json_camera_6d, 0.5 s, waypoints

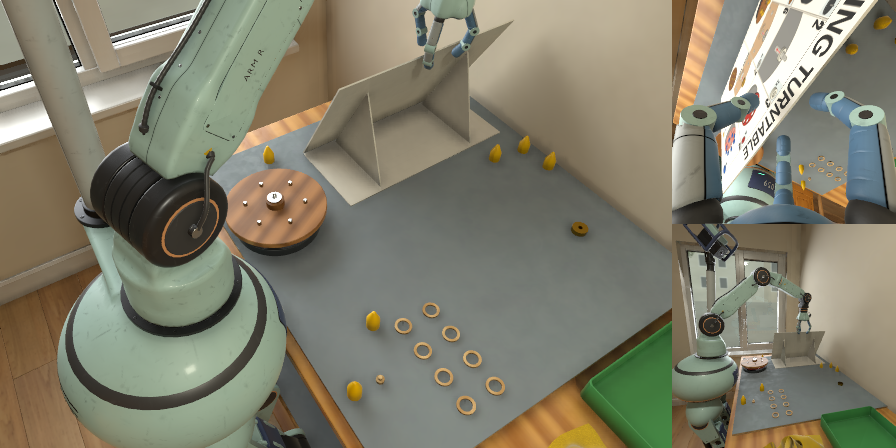R 188 -325 1022, -5 58 81, 58 68 -45, 61, tips 0 -38 147, 34 20 147, -33 19 147. Base. Camera 844, -1 -65 -76
{"arm": {"position": [0.188, -0.325, 1.022], "rotation": [0.811, -0.450, 0.372, 0.582, 0.677, -0.449], "gripper": 0.061, "thumb": [0.000, -0.038, 0.147], "index": [0.034, 0.020, 0.147], "middle": [-0.033, 0.019, 0.147]}, "base": [0.000, 0.000, 0.000]}

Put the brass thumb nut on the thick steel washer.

{"arm": {"position": [0.195, -0.328, 1.000], "rotation": [0.811, -0.452, 0.371, 0.583, 0.678, -0.448], "gripper": 0.061, "thumb": [0.000, -0.038, 0.147], "index": [0.033, 0.020, 0.147], "middle": [-0.034, 0.019, 0.147]}, "base": [-0.001, 0.000, 0.000]}
